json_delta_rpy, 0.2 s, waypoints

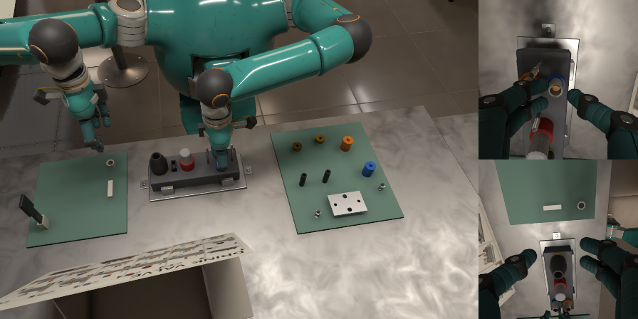R 446 -292 205, 0 1 -100, -100 1 0, 48, tips 0 -33 146, 12 32 146, -12 32 147. L 474 -41 100, -3 2 -100, 100 0 -3, 20, tips 0 18 146, 12 -19 146, -12 -19 146. Base. Camera 979 -81 821, -56 9 -82, 16 99 1

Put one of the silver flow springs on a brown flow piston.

{"right": {"thumb": {"thumb_x": 0.0, "thumb_y": -0.2, "thumb_z": 0.0}, "index": {"index_x": 0.0, "index_y": -0.6, "index_z": -0.1}, "middle": {"middle_x": 0.0, "middle_y": -0.2, "middle_z": 0.0}}, "left": {"position": {"x": 0.0, "y": 0.0, "z": 2.5}, "grip": 0.15, "thumb": {"thumb_x": 0.0, "thumb_y": 0.2, "thumb_z": -0.1}, "index": {"index_x": 0.0, "index_y": 1.0, "index_z": 0.0}, "middle": {"middle_x": 0.0, "middle_y": 0.7, "middle_z": 0.0}}, "base": {"forward": -0.2, "left": 0.1, "turn_left": 0.0}}
